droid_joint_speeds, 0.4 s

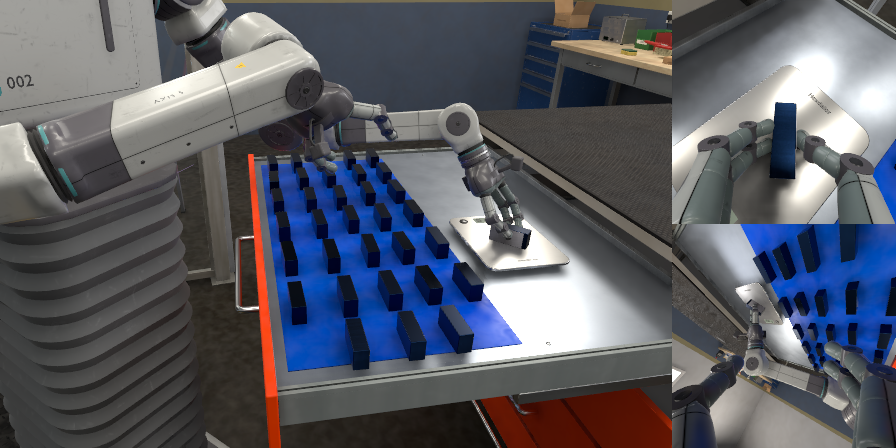R joints 62 12 -66 88 -106 57 31, 478 239 270, 11 75 -66, -82 -31 -48, 88, tips 0 -53 145, 12 52 147, -12 52 147. L joints 18 30 17 71 -144 65 -116, 644 553 48, 57 -1 -82, 0 -100 1, 19, tips 0 18 144, 12 -17 146, -12 -18 146. Torso joints 414. Camera 879 -396 514, -51 73 -45, 82 57 1

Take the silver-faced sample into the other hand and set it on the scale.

[0.00, 0.00, 0.00, 0.00, 0.00, 0.00, 0.00, 0.30, 0.000, 0.000, 0.000, 0.000, 0.000, 0.000, 0.000, 0.000, 0.000, 0.00, 0.00, 0.00, 0.00, 0.00, 0.00, 0.00, 0.80, 0.000, 0.028, 0.006, 0.000, -0.020, 0.004, 0.000, -0.022, 0.004, 0.000]
